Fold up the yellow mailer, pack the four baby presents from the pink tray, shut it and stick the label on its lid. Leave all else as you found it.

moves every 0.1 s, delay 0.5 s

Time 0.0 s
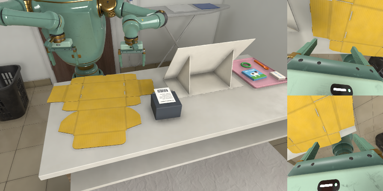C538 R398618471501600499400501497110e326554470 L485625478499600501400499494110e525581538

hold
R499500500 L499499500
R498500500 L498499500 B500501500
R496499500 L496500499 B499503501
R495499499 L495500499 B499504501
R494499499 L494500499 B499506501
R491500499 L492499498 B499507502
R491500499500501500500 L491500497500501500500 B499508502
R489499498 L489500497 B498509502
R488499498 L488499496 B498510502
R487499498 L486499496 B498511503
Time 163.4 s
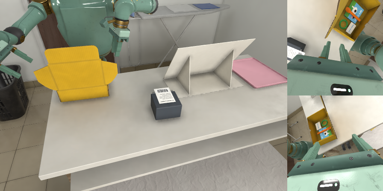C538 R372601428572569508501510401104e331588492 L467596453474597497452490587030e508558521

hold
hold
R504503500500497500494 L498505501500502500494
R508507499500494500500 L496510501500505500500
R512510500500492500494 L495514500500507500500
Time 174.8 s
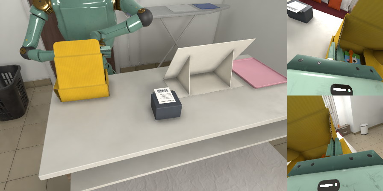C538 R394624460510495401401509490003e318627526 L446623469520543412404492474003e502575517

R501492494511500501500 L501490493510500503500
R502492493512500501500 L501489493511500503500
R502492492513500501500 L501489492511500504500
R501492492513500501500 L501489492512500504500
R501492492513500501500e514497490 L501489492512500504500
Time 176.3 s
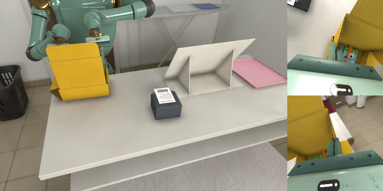C538 R396612449507552415400503493002e337624514 L449611457515586452405499470002e504561518

hold
hold
R500500501e497498498
Re488489490
Re479479483
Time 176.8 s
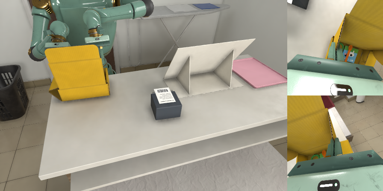C538 R396611447507556418400502493002e340623513 L449611456513589456405499470002e503560517

Re476472480
Re477469480
Re480467482
Re483466483
Re485464484
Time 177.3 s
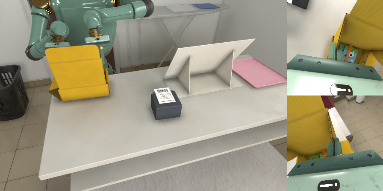C538 R397611447506556418400502493002e335618509 L449611456513589456405499470002e503560518

Re488463486
R500500501500500499514e491467489
R500501501e495482494 L499501501
R500501501 L500502501
R500499504 L500501500500499502500
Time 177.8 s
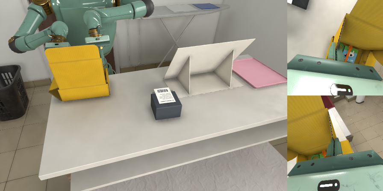C538 R396612447507556418400502493002e324600499 L449611456513589456405499470002e503560517

R500494509 L500500501500500502500
R500488517 L502499502499505502500
R500485522501500500500 L504499502499509501500
R500489521503499502500e502494497 L506500502500510501500
R501498517506498503500e502488496 L505500502500511502500
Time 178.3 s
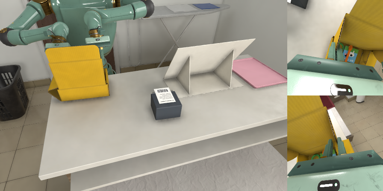C538 R396612448507556418400503493016e322591496 L449612455512589456405498469002e503561518

R503510515510497505500 L506499501499513502500
R505518514513496506500 L507499501499515502500
R508525512515495507500 L508499501499516503500
R509528511516495508500 L507498500499516503500
R509526508516497508500 L508499500499515503500
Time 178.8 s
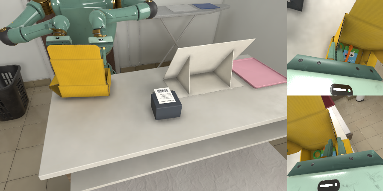C538 R396608458507560421400501492016e322588495 L451612456503589454401495485002e509564521

R508521504516499507500 L508499499499514502500
R507516501515501507500 L507499499499513502500
R506512499514502507500 L505499499499511502500
R506510497513502506500 L504499499499510502500
R505509496512502505500 L503499499499508502500
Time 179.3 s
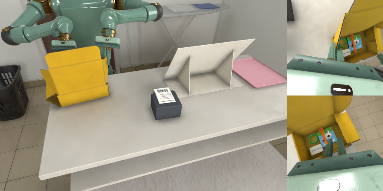C538 R400621464503581441402491483016e329589493 L456612456485588455402491515002e518569528

R504506495510502505500 L502499500500504501500
R504504496508501504500
R503502498
hold
R500499501500500500500
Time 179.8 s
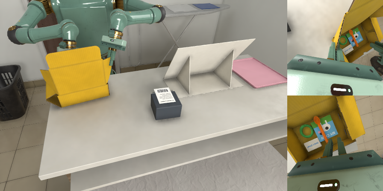C538 R404628462490593464403483482016e339586491 L459612455474587459407489536002e521572531

hold
hold
R496503490501497501493
R493507481502494503500
R492512478503492504497
R493516478503491504500
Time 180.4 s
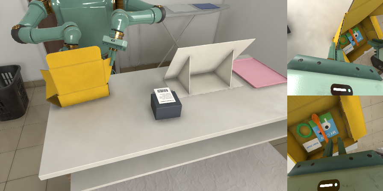C538 R405629461486595472404481482016e343585490 L459612455473587459408489537002e521572531

R493521482502492503497
R492525487501494502500
R493528491501496501500
R495528493
R496524494499500500500
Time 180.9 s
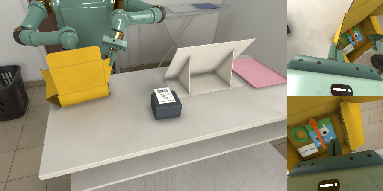C538 R402634452484595475407477470002e345589491 L459612455473587459408489537002e521572531

R497519496
R500511499
R503503501
R504499502
R504499502 L500499501500501500500
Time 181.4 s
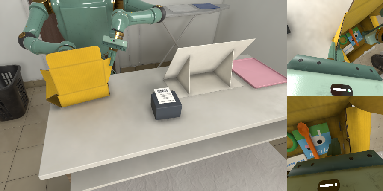C538 R399648446483596476410475464000e346596494 L459612455473587459408489537002e521572531

hold
L500499501500500500500
R501500500
hold
hold
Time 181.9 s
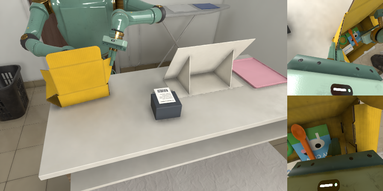C538 R400652446483595475410475465000e348598495 L459612455473587459408489537002e521572531

R501488503
R503477506500500499500
R503471508501500497500
R502468510502500494500
R501466510503500490500
R501467510504500488500
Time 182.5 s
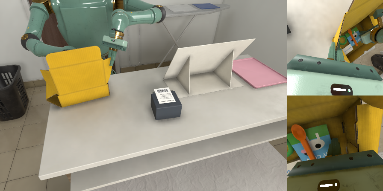C538 R400652446483595475410475465000e348598495 L459612455474587459408489537002e521572531

R497472506506500486500e479497500
R492478502507500484500
R485482498507500483500
R480484497507500483500
R479491497508500483500
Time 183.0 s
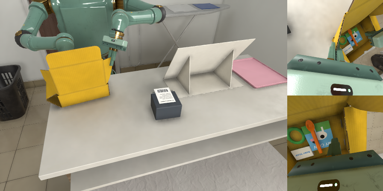C538 R402636450493597477408485464000e342592492 L459612455474587459408489537002e521572531

R478496495507500484500
R478499494506500485500
R478500494506500486500
R477503493506500487500
R478505492505500488500
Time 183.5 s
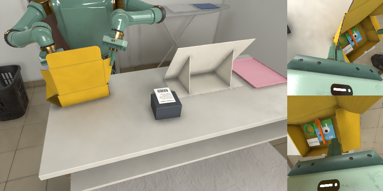C538 R395624450525596490409520464000e325593496 L459612455474587459408489537002e521572531

R480506492505500490500
R482506492504500491500
R489503495502500495500
hold
R500500501500500500500
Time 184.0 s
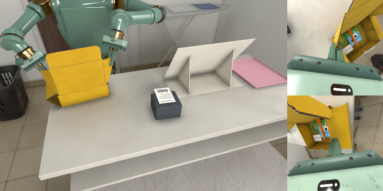C538 R383624447549587501418546467000e316597501 L459612455474587459408489537002e521572531

hold
hold
R501500501500500500540
R503503502500500500540
R507509502500500500540
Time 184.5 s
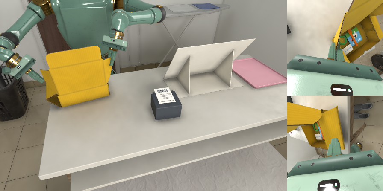C538 R376626443560580506424558470000e313599503 L459612455474587459408489537002e521572531

R510513501500500500522
R511514501
R510513502
R508510502
R505506501
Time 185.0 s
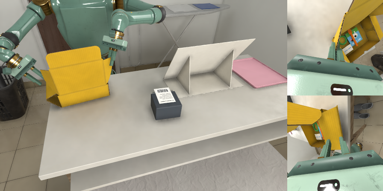C538 R377628444560580506425559471052e314600503 L459612455474587459408489537002e521572531

R505504502500500501500
R506502503499500503500e506503500
R508500503499499504500
R509499504499499505500
R509499504499499508500
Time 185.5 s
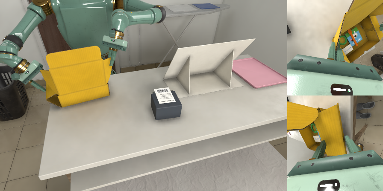C538 R382635444560580506424559471062e318603503 L459612455474587459408489537002e521572531

R510498504499499509500
R510498503499499510500
R510499503498499510500
R510500503498499509500
R509500502499499509500
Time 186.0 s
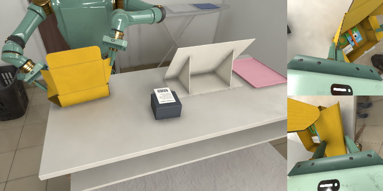C538 R386636446553584506421552469062e321603502 L459612455474587459408489537002e521572531

R507500502499499508500
R506500503499499507500
R506501503499499507500 L499499501
R506502503499500506500
R503501502499500503500
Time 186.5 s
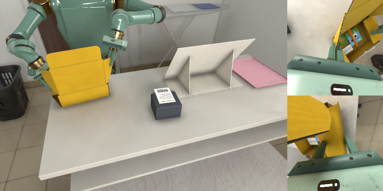C538 R392636447537593504413536466062e328599497 L459612455474587459408489537002e521572531

hold
hold
R500502499498500501494
R500505498495501502500
R501506498494501503500
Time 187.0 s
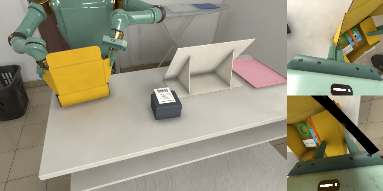C538 R395636448525597503409524465062e332597495 L459612455474587459408490537002e521572531

R500507498493501504500
R500507498493501503500
R499506498495500502500
R499503499497500501500
hold
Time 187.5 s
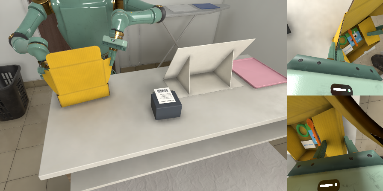C538 R395638447522598498409520464056e332598496 L459612455474587459408490537002e521572531

hold
R500502499498500501492
R499505497495500502500
R499508496493500502497
R499509495492501502500
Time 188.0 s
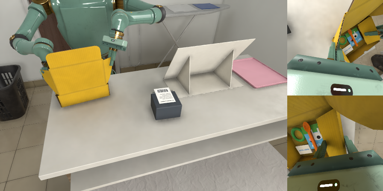C538 R395641446517598489408512464056e331599497 L459612455474587459408490537002e521572531

R499508495493501502500
R499506496494500502500
R499503498
hold
R499499500499500500500
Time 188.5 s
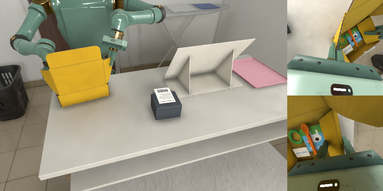C538 R394643445514597481407506463046e331602498 L459612455474587459408490537002e521572531

hold
hold
hold
hold
hold
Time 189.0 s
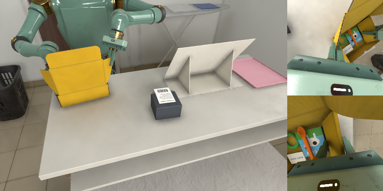C538 R394646443512596474407502463046e331603499 L459612455474587459408489537002e521572531

R499500500
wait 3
R500503499499500500492
R500507497497500499500
R499508496495500498494
R499508496495500498500
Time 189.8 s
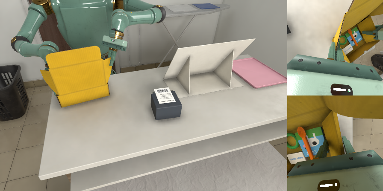C538 R394646443512596474407502463046e331603499 L459612455473587459408489537002e521572531

R500508496495500498500
R501507496496500499500
R500504498
R500501500499500500500
hold
